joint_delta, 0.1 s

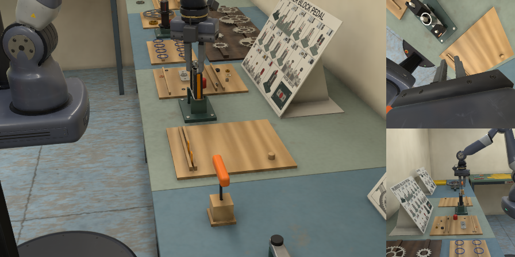R joints 12 26 93 0 62 -77, 465 -82 1026, 0 1 -100, 91 -42 0, 20. Torso joints 540. Base. Camera 295 -1205 1456, 13 87 -47, 99 -15 -2

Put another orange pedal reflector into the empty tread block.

R525506505495491557500 B500500500
